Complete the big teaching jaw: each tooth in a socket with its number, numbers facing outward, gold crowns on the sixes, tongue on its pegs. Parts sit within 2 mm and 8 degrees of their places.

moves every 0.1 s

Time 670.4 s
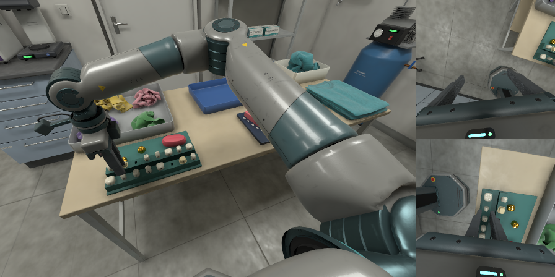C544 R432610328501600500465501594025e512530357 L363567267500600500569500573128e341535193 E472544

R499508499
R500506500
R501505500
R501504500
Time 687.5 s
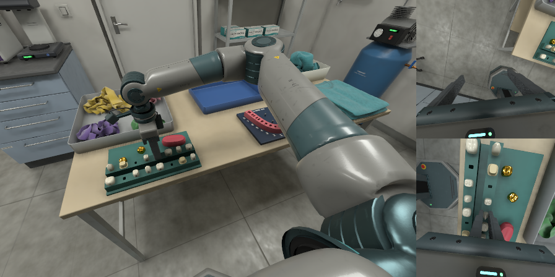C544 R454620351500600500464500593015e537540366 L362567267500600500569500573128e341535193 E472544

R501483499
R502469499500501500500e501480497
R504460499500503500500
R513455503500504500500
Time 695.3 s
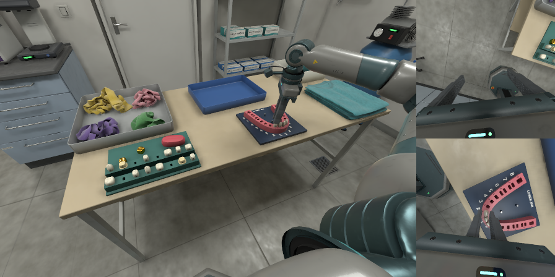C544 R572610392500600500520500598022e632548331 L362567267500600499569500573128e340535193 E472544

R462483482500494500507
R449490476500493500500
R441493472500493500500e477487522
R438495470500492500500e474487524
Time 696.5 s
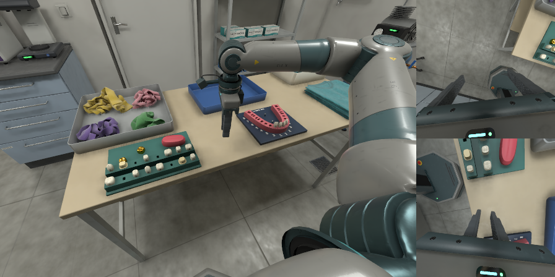C544 R517606368501600500495500600029e600537355 L362567267500600499569500573128e340535193 E472544

R440499467500492501500
R440500467500492501500e439492521
R439500468500491500500e435492519
R439499469499491500500e433489515
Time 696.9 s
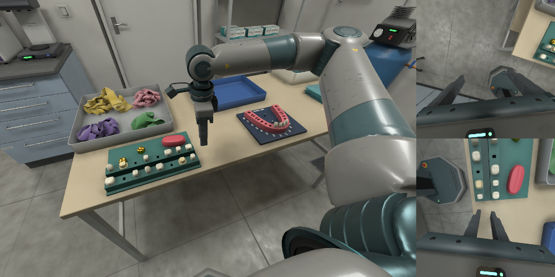C544 R496606357501600501485500599029e581535362 L362567267500600500569500573128e340535193 E472544

R439498469499492501500
R439498470500492501500
R439499469500492501500
R439500470500492501500
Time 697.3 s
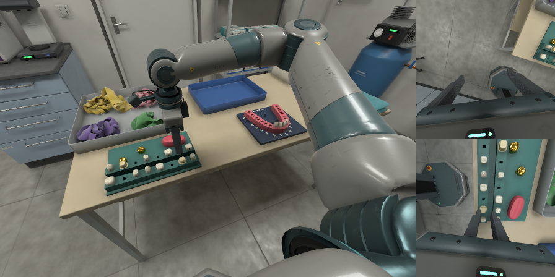C544 R473606346501600500475500597029e558532365 L362567267500600499569500573128e340535193 E472544

R442502471500492501500
R446504473500493501500e440500496
R455507476500494501500
R466509482500495501500
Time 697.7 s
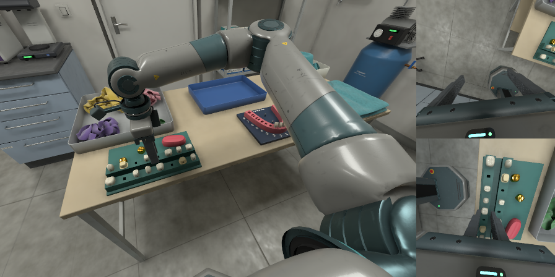C544 R455608338501600500467500594029e537531364 L362567267500600500569500573128e341535193 E472544

R478511488500496501500
R489511494
R496510497
R499507499
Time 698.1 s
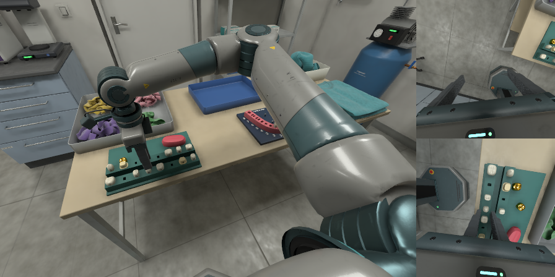C544 R451611336500600500465500594029e531534364 L362567267500600500569500573128e341535193 E472544

R500505499
R501504499
hold
hold
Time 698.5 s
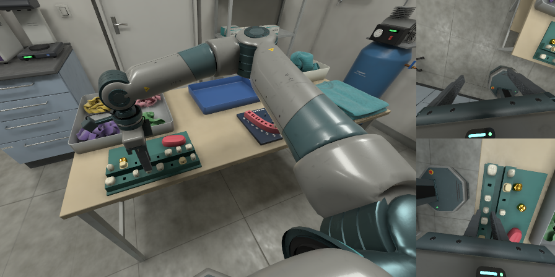C544 R451613335500600500465500594029e530535364 L362567267500600500569500573128e341535193 E472544

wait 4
R502500500
hold
hold
hold
R501502499
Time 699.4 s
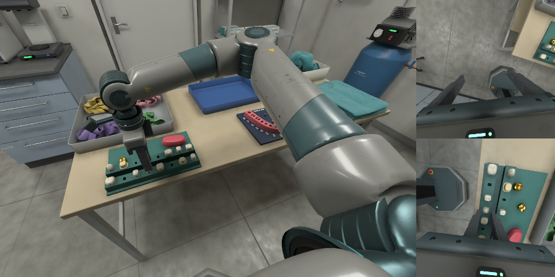C544 R451613336500600500465500594029e530535364 L362567267500600500569500573128e341535193 E472544

R500507499
R499513499
R499518499
R500517499
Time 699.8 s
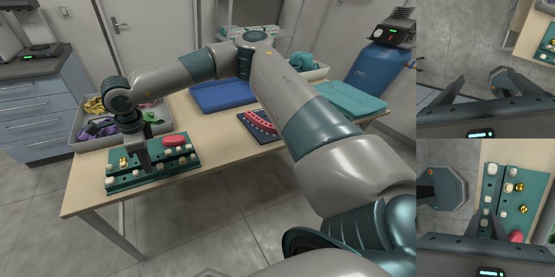C544 R450617335500600500465500594029e529538364 L362567267500600500569500573128e341535193 E472544

R501512500
R501506500
hold
hold
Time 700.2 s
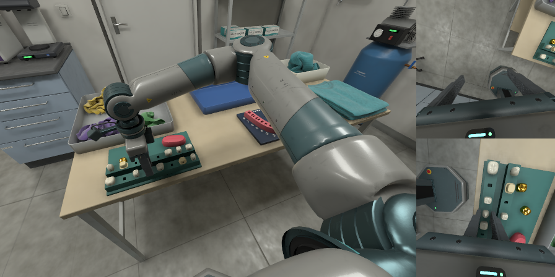C544 R450620335500600500465500594029e529540364 L362567267500600500569500573128e341535193 E472544

R502500500500500500471
hold
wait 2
R501499499
hold
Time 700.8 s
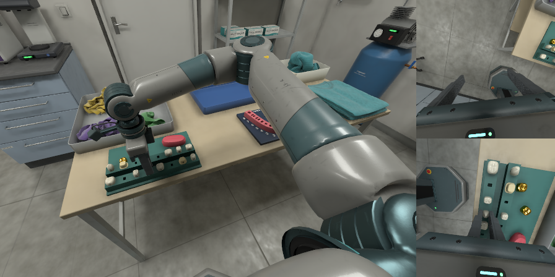C544 R450620335500600500465500594018e529540365 L362567267500600500569500573128e341535193 E472544

hold
R501492499
R501483499500499500500
R501468498500498500500
R503457499500497500500
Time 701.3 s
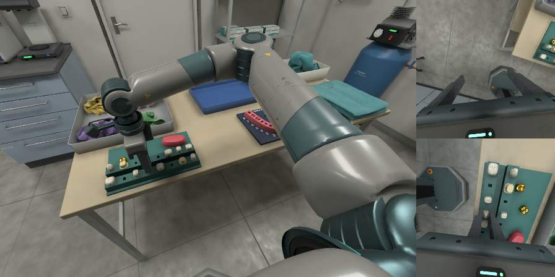C544 R450616335500600500464500593018e529537364 L362567267500600500569500573128e341535193 E472544

R512454503500495500500e515474498
R525459510500493500500e527477500
R541470518500491500500e544484503
R555479525500490500500
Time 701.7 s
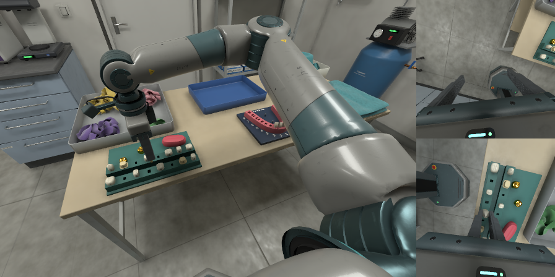C544 R457602338500600500457500590018e538529364 L362567267500600500569500573128e341535193 E472544

R562489529500489500500
R564495531500489499500
R566499532500489499500
R568500533500489499500
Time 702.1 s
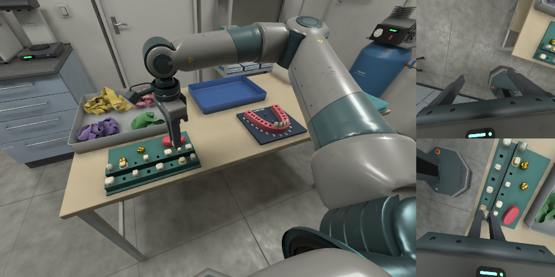C544 R477600348500600500446500584018e560531365 L362567267500600500569500573128e340535193 E472544

R570499533500489499500e573511490
R570499533500488499500e571510486
R569500533500488499500e568512483
R569501533500489499500e564513480
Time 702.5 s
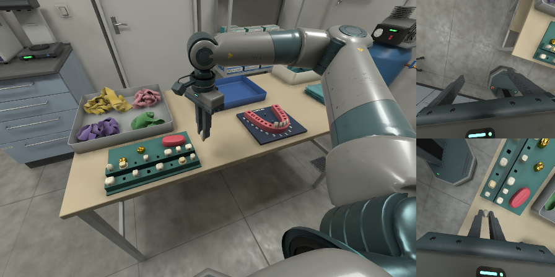C544 R499600359500600500435500576018e585535361 L362567267500600500569500573128e340535193 E472544

R568502534500489499500e559514478
R567501533500489500500e556513475
R566501531501489500500e551513474
R566500529501489500500e547512473
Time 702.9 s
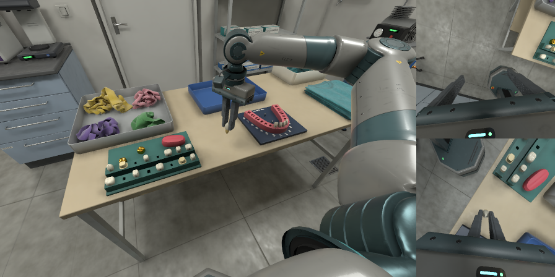C544 R519600369500600499427500568018e605539352 L362567267500600500569500573128e340535193 E472544

R566499530501489499500
R566498532500489499500
R566498533500488499500
R566499532500488499500
